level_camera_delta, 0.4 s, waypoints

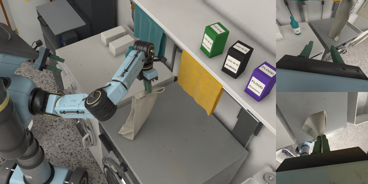R 82 1065 901, 14 96 -22, 53 -26 -81, 5. L -352 1125 1096, 89 45 -2, -6 7 -100, 58. Camera 1422, 3 77 64, 100 -3 0

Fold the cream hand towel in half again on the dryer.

R499500500501500501495 L500500500
